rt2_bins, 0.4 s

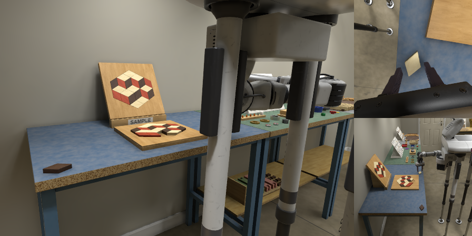R 478 -225 43, 1 0 -100, 93 38 0, 52. Base. Camera -232 492 300, 81 -54 -21, -55 -84 2

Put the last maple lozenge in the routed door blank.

0 128 128 113 128 130 126 146 128 128 128
